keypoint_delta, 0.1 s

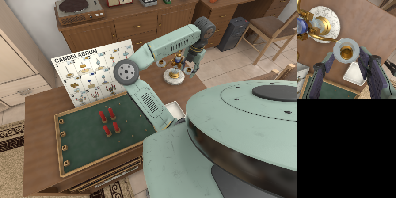R 226 579 571, -2 100 3, 75 3 -66, 54. Base. Camera 763, 1 83 55, 100 -2 0

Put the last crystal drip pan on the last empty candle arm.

R500500500490500510511501491 B500500500
